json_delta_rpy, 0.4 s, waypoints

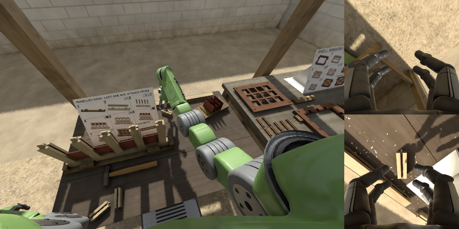R 657 -117 825, 0 0 -100, -75 67 0, 46, tips 18 -31 146, 18 31 147, -18 31 147, -18 -31 147. L 243 692 674, 5 14 -99, 70 70 13, 50, tips 18 33 147, 18 -33 146, -18 -33 146, -18 33 147. Base. Head -14 53. Camera 105 -16 1463, 59 -15 -80, -24 -97 0

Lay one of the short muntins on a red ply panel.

{"right": {"position": {"x": -0.1, "y": 0.5, "z": -61.8}, "rotation": {"roll": -0.2, "pitch": 0.0, "yaw": 0.3}, "thumb": {"thumb_x": 0.0, "thumb_y": -0.1, "thumb_z": 0.0}, "index": {"index_x": 0.0, "index_y": 0.4, "index_z": -0.1}, "middle": {"middle_x": 0.0, "middle_y": 0.1, "middle_z": -0.1}, "ring": {"ring_x": 0.0, "ring_y": -0.1, "ring_z": -0.1}}, "left": {"position": {"x": 0.3, "y": -0.2, "z": -0.2}, "thumb": {"thumb_x": 0.0, "thumb_y": -0.1, "thumb_z": 0.0}, "index": {"index_x": 0.0, "index_y": -0.1, "index_z": -0.1}, "middle": {"middle_x": 0.0, "middle_y": -0.2, "middle_z": 0.0}, "ring": {"ring_x": 0.0, "ring_y": 0.4, "ring_z": 0.0}}}
